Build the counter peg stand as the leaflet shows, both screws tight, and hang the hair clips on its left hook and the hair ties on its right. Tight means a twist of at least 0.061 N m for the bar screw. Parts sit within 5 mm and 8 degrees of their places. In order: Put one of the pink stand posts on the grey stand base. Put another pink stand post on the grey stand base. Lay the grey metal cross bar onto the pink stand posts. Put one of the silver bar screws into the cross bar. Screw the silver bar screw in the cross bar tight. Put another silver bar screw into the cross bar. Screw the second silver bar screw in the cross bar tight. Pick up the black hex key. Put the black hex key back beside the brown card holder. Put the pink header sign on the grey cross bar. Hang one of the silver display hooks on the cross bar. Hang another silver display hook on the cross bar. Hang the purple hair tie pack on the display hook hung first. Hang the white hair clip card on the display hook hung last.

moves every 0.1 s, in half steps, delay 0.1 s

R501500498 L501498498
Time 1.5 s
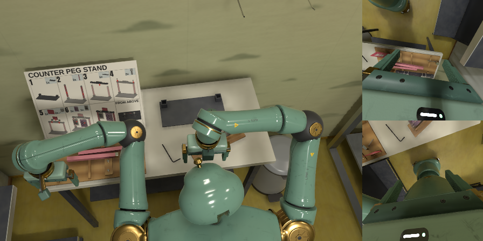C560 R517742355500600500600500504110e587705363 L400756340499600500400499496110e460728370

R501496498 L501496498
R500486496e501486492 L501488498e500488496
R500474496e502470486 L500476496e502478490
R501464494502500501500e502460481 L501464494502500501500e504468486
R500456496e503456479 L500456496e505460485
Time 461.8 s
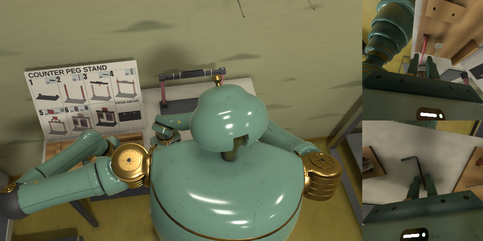C560 R484809394500600500412500453018e554736390 L448791374542591507488498599020e391713313

R501446498500498500500
R500436500500490500500
R503430503499482497500
R506430508499476497500
R507434511500472500500
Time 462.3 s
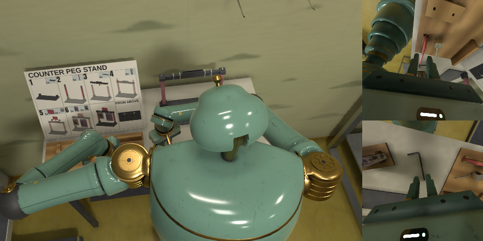C560 R484794394500600500415500447018e555726394 L448791374542591507488498599020e391713313

R510442509500470500500
R512450508500470500500
R516456509498472499500
R522460509498472499500
R527462508500470500500
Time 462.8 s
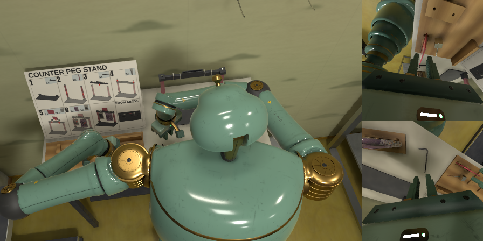C560 R487778397500600500433500426018e559715398 L448791374542591507488498599020e391713313

R529466509500470500500
R529468507500472500500
R532472506500472500500
R532478506501470498500
R532482504499470497500
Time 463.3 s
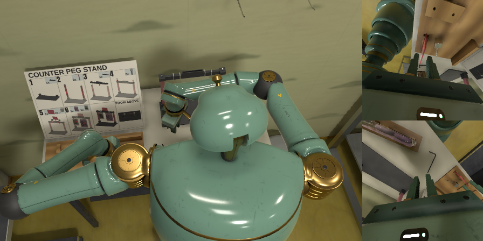C560 R495769399500600500455500411018e567707401 L448791374542591507488498599020e391713313

R533484502498472499500
R535488503500472500500e536492507
R537490501500470500500 L502500501
R537490501498470499500 L503504499e497492510
R537492501498472499500 L503506499
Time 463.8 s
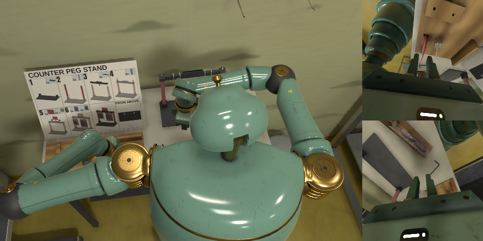C560 R504766400500600500482500402018e576703403 L448791374542591507488498599020e391713313

R538492499500472500500 L503508499e495488517
R540492500501470498500 L504510499
R539494502501470498500 L506510500
R539496502500472500500 L504512501e495492523
R540494500500472500500 L504512499498500499500
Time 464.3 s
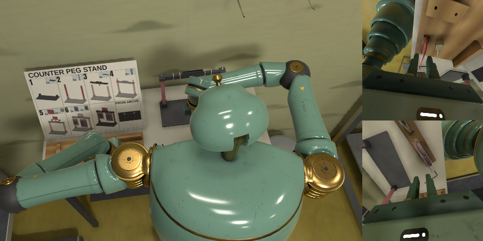C560 R514764400500600500510500400018e586699404 L449793374542591507488498599020e390711317

R540496500498470499500 L506510500
R538498499498470499500 L506508502e496494520
R533508502500474500500 L504506499
R527520500500478500500e523512499 L503504499
R521526498501484498500 Le499494510
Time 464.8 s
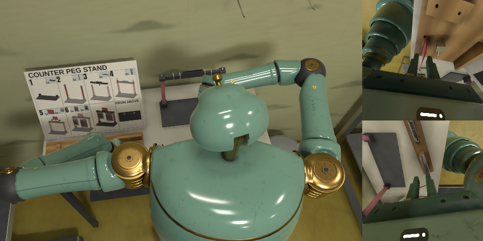C560 R524764400500600500536500407018e596696403 L451796374542591506488499599020e389709323

R515522500501490498500
R506512500500494500500
R503506499
hold
hold
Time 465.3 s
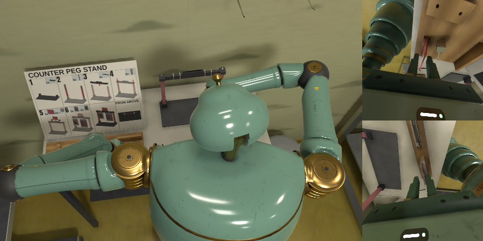C560 R527768400500600500545500411018e598698403 L451796374542591506488499599020e389708324

L500500500500500500480
hold
hold
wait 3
L501496498
L501494498
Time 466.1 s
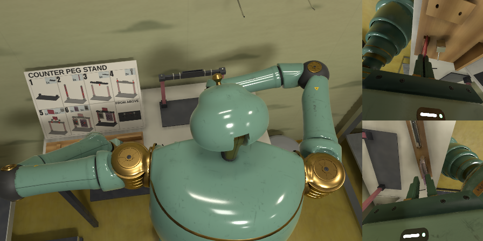C560 R527768400500600500545500410018e598698403 L450797374542591506488499599002e389708324

L500490500e499492502
L500488500
R500500500499500502500 L501488498
R500500500497500503500 L503486499e501492498
R502498501496500507500 L502478501
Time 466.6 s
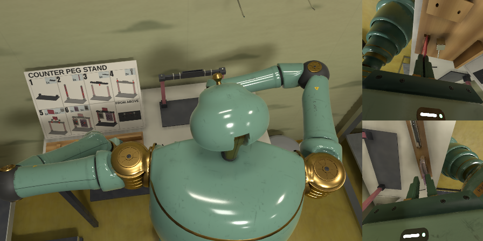C560 R527768400500600500545500410018e598698402 L450794374542591506488499599002e389707323

R502500501497500510500 L501472504
R503502499494500511500 L500458508
R504500501494500513500 L501444517
R504500499494500513500 L509438532
R502500501494500513500 L517438547
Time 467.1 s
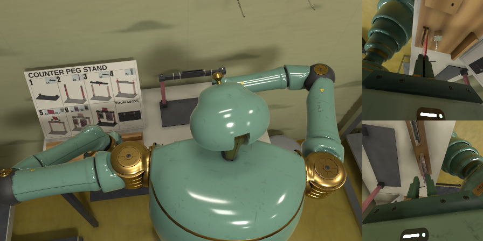C560 R528769401491600495545500411018e604701401 L450784376542591506487499599002e389705320

R501500503494500513500e526524496 L526442556
R502500501494500513500 L533448561
R504500501494500513500 L537448562
R504498501494500513500 L537448562
R503500499492500512500 L538448558
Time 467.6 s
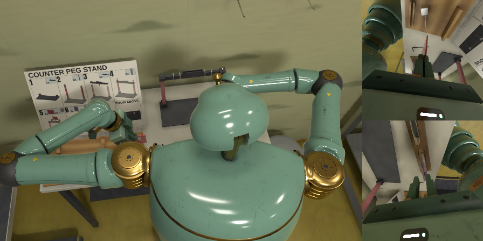C560 R529769401480597490545500411018e611707400 L457769391542591506488500599002e388705335

R502498501494500513500 L541444555
R502500501494500511500 L542444553
R502500501495500509500 L544446552
R502498501496500507500 L547450550
R501498498496500505500 L549452551
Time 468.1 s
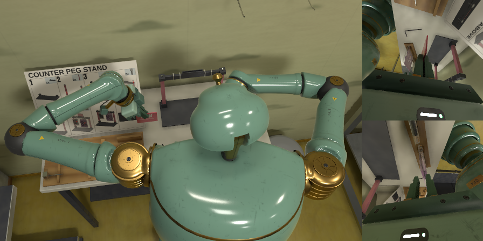C560 R529769401470594484545500411018e617711397 L468755406542591506488500599002e391702356

R501500498 L551456552
L553458552
L555464553
L558472556
L560478555
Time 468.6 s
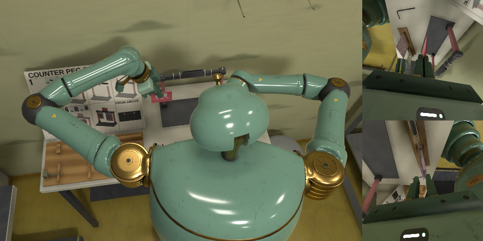C560 R529769401468593483545499411018e618712397 L483743420542591505488500599002e401697376

L561482553
L563484553
L562488555
L559492558
L554496561
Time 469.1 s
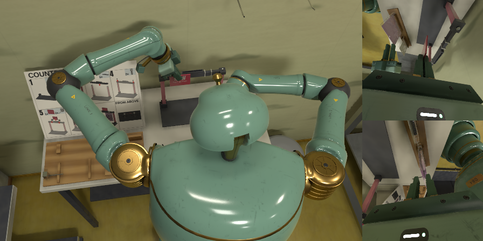C560 R529769401468593483545499411018e618712397 L499739435542591505488500599002e417693393

L541502561
L526510556
L513514544
L505514531
L502508515
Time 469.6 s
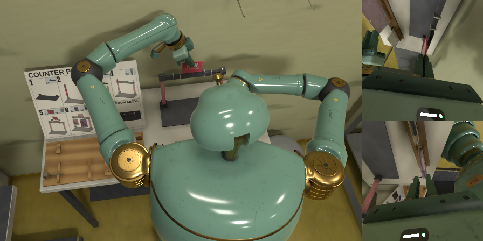C560 R529769401468593483545499411018e618712397 L510740450542591505488500599002e431694403

hold
L498500499
hold
R500500500
hold
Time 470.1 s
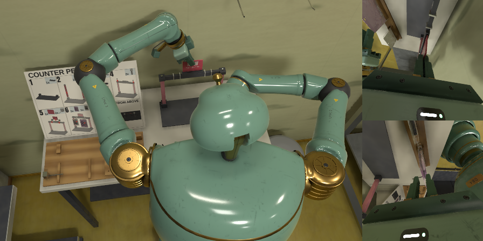C560 R529769401468593483545499411018e618712397 L510741452542591506488499599002e432695403

hold
R503500499
hold
R500500500
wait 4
L501500496
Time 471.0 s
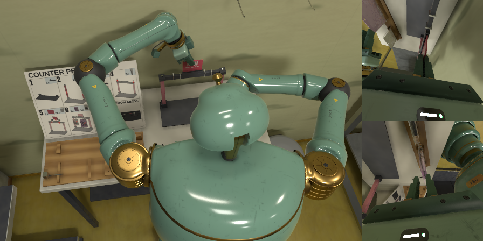C560 R529769401468593483545499411018e618712397 L510741452542591506488499599002e432695403

hold
L501502498
hold
L500502500
L501502498
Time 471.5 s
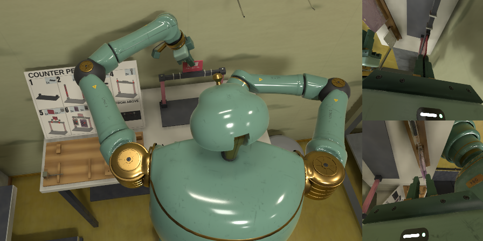C560 R529769401468593483545499411018e618712397 L510741452542591506488499599002e432695403

L501502498
L501502498
L500504500
L500504500
L501506498
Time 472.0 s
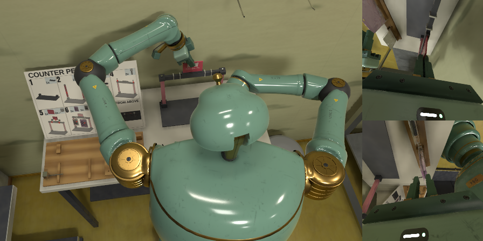C560 R529769401468593483545499411018e618712397 L510743452542591506488499599002e432696403

L501506498
L499506497
hold
L501502498
L500504500
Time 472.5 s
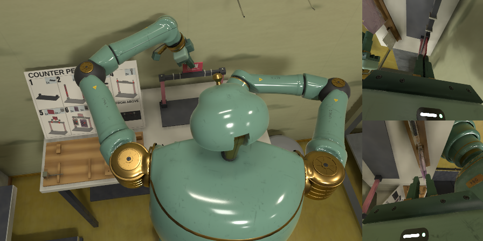C560 R529769401468593483545499411018e618712397 L510744452542591506488499599002e431697403

L500504500
L501502498
L501504498
L500500500
hold
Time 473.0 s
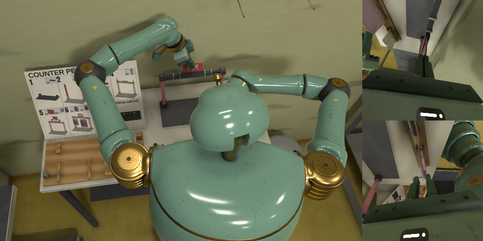C560 R529769401468593483545499411018e618712397 L510745452542591506488499599002e431697403

hold
hold
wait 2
L501500498500500500516
hold
hold
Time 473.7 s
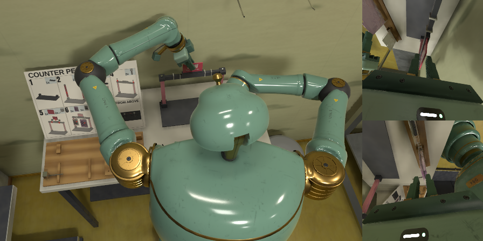C560 R529769401468593483545499411018e618712397 L510745452542591506488499599018e431697403

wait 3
L496484499
L489470496
L474462490500496500500
L463462478497492501500
L451472455497488503500
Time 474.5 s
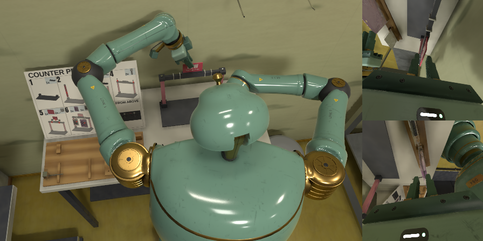C560 R529769401467593483545499411018e618712397 L507740451542591506486499599018e429695402

L443484436494484505514
L434496429492478504500
L432504430492476506500
L428510435492474506500
L427516439492474506500
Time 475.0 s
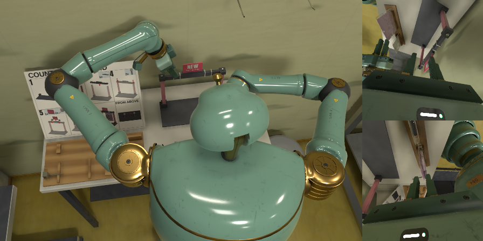C560 R529769401467593483545499411018e618712397 L491736436537592509470503595032e413691389

L426522443492474506500
L426526443491474508500
L425528445491474508500
L424528447492474506500
L422530448492472506500
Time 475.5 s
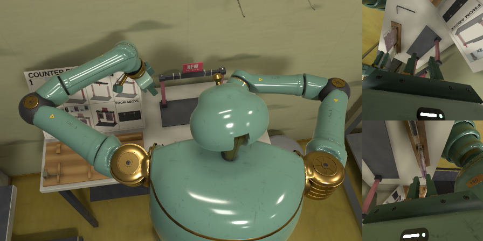C560 R529769401467593483545499411018e618712397 L472742420530595512447506585032e398695371

L419530449491472508500
L419532449491474508500
L421534450492476506500
L421536452492476506500
L420536456492476506500
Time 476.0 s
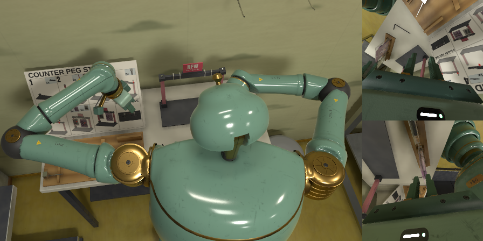C560 R529769401467593483545499411018e618712397 L451750407522597512428508569032e389702348

L421536458494476506500e496526419
L421538458494476506500
L421540458492476506500
L421540458492474506500e509518432
Re499496497 L421540458493474508500
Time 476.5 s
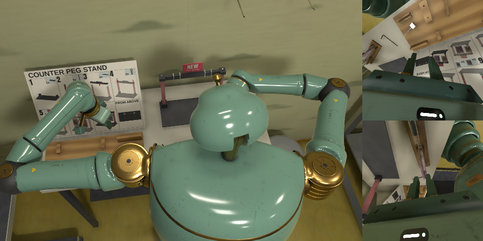C560 R529769401467593483545499411018e618712397 L429760396515598510414508550032e389708326

L420538460494476506500e512516441
Re499496497 L420538460494478506500
L420538460494478506500e515520452
L418532462494480506500
L418532460494480505500e516518463
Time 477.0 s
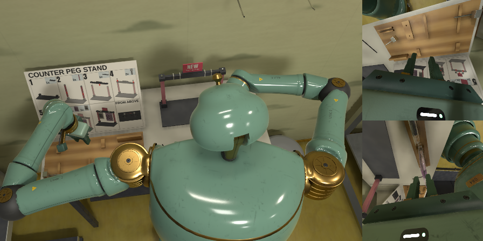C560 R529768401467593483545499411018e618712397 L408771385508599507404506529032e392711311

Re499492497 L418530460496480505500
L418532460496480505500e512512474
Re497492495 L418532460494480506500
L422538463494480506500e507516492
L424542468494478506500
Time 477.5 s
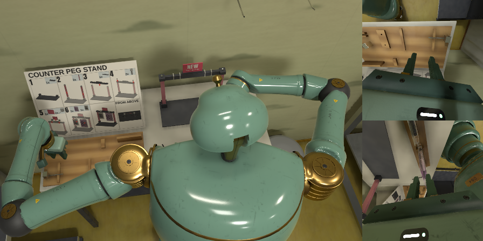C560 R529769401468593483545499411018e618712397 L385780374503600503401503510032e395714303

L430554470494480505500e503522505
L443556480497488503500
L458556487
L473546492
L486532498501500503500e501518504
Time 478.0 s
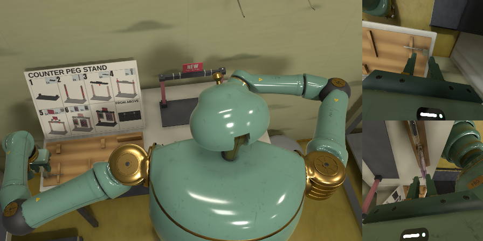C560 R529769401468593483545499411018e618711396 L369794367501600499400501497032e395718305

L496516501
hold
hold
hold
L500500500
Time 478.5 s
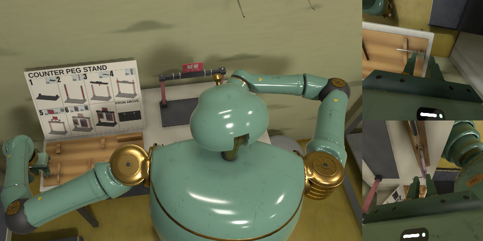C560 R529769401468593483545499411018e618712397 L367799367500600500400500497032e395720306

L503502499
L507504498
L508504496
L505508497501500503500
L502510501
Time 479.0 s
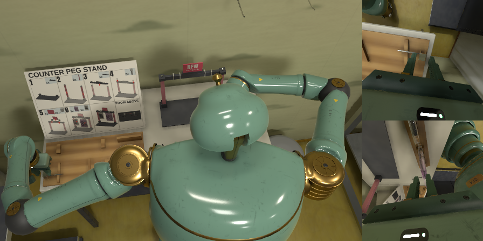C560 R529769401468593483545499411018e618712397 L368800367500600500400500497032e395721305

L502510501500500500500
L500508500
L500506500
L501504498
hold
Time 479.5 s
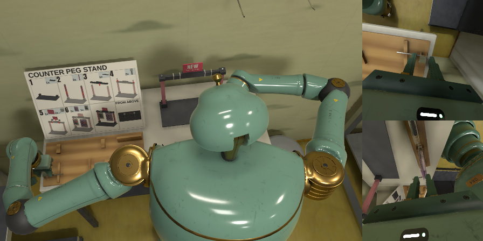C560 R529769401468593483545499411018e618712397 L368802367499600500400499497032e395721306

hold
hold
L500498500500500500468
hold
L500500500
hold
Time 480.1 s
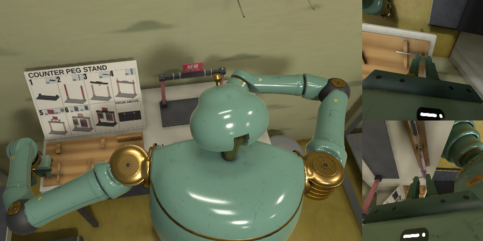C560 R529769401468593483545499411018e618712397 L368802367499600500400499497016e395721306

hold
hold
L500484500
L502468501
L508450502500504500500e504488487
L519438506500506500500
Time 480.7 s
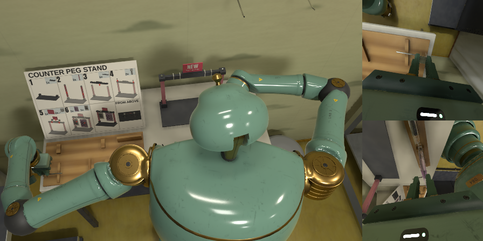C560 R529769401468593483545499411018e618712397 L368798367499600500400499497016e395720305

L541436515500510500500
L562442524498512499500e497480495
L574444532499514497500
L578448533501514498500
L580452533501520498500e490480518
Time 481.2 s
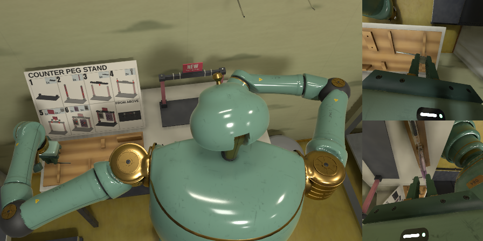C560 R529769401468593483545499411018e618712396 L382782373499600500400498508016e395715303

Re501502503 L581454536498526499500
L582456538498528499500
L584460541499528497500
L583460543501528498500
L584464541501526498500
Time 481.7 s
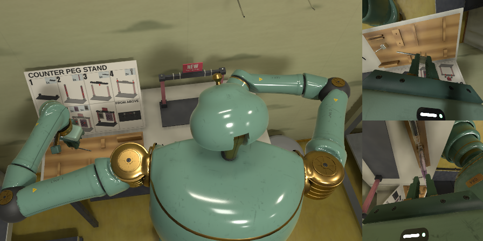C560 R529769402468593483545499411018e618712397 L404770383499600500405499531016e392710310

L583464543500526500500
L582466545500526500500
L582468545499526497500
L582470545499528497500
L582472545500528500500
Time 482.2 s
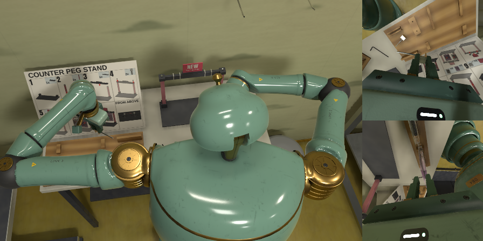C560 R529769401468593483545499411018e618712397 L426761395499600500416499553016e388705331

L585474544500528500500
L584474545501528498500e519480600
L582474547501530498500
L581472549501530498500
L581474549500530500500e541474595
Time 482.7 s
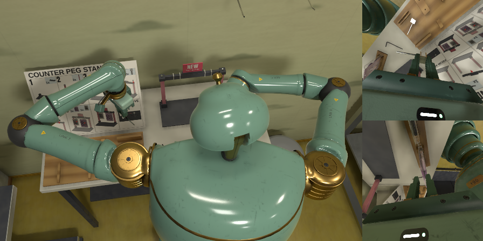C560 R529769401468593483545499411018e618711396 L449754407499600500433499574016e392701359

L581474551502532501500
L581474551503532499500
L581478551501530498500
L581482551501530498500
L583486549501532498500
